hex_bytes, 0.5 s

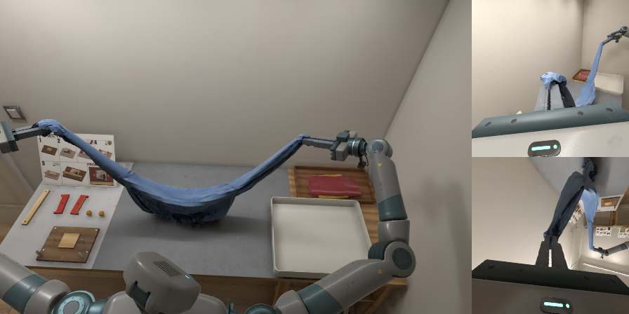R 286 772 875, -75 34 56, -60 0 -80, 6. L -670 725 881, 78 17 60, 61 0 -79, 3. Base. Camera 1349, 1 70 71, 100 -2 0

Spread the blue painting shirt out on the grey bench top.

800800800800800800F3B800800800800800800FCF800800800
